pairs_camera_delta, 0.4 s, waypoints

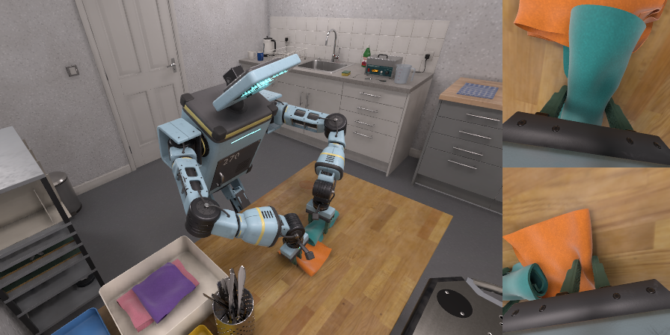R 177 357 1069, 18 74 65, -69 56 -46, 21. L 296 263 1209, 4 84 54, -77 -32 55, 65. Base. Camera 1651, -4 -84 -54

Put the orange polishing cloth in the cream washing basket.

R: position x=+1 y=+2 z=+3 rotation rx=+0.4 ry=-0.2 rz=-0.1 grip=-8 | L: position x=+1 y=+0 z=+0 rotation rx=+0.0 ry=+0.0 rz=+0.1 grip=-8 | base forward=+0 left=+0 turn_left=+0.0
